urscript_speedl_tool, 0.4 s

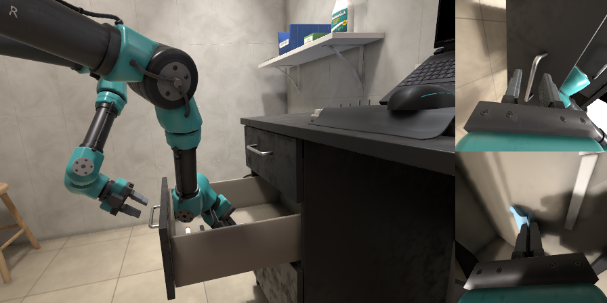R -9 401 755, 58 79 21, -74 62 -26, 3. L -294 305 729, 77 61 18, 59 -80 14, 34. Camera 428, -1 20 98, 100 6 0

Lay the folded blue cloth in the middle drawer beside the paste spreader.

speedl(in_tool([0.000, 0.000, 0.000, 0.01, 0.01, 0.00]), a=5) # right
rq_move(184) # right
speedl(in_tool([0.000, 0.000, 0.000, 0.00, 0.00, 0.00]), a=5) # left
rq_move(163) # left
